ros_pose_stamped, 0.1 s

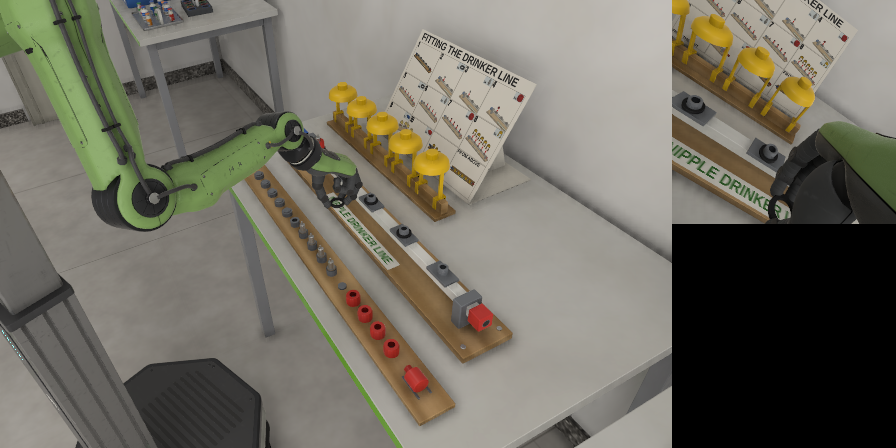R 421 -303 132, 0 0 -100, 91 -41 0, 21, tips 16 28 124, 24 62 125, 6 66 125, -10 43 56. Base. Camera -214 -915 786, 55 54 -63, 66 -75 -7
pose: {position: {x: 0.4206, y: -0.3028, z: 0.1318}, orientation: {x: -0.838, y: -0.545, z: 0.000, w: 0.003}}
gripper: {position: 0.0210}
thumb: {thumb_x: 0.0157, thumb_y: 0.0278, thumb_z: 0.1243}
index: {index_x: 0.0240, index_y: 0.0620, index_z: 0.1246}
middle: {middle_x: 0.0061, middle_y: 0.0658, middle_z: 0.1253}
ring: {ring_x: -0.0098, ring_y: 0.0427, ring_z: 0.0556}
base: {forward: 0.0000, left: 0.0000, turn_left: 0.000}

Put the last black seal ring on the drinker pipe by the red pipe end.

pose: {position: {x: 0.4210, y: -0.3520, z: 0.1337}, orientation: {x: -0.876, y: -0.482, z: 0.000, w: -0.001}}
gripper: {position: 0.0065}
thumb: {thumb_x: 0.0157, thumb_y: 0.0386, thumb_z: 0.1216}
index: {index_x: 0.0231, index_y: 0.0581, index_z: 0.1235}
middle: {middle_x: 0.0060, middle_y: 0.0589, middle_z: 0.1227}
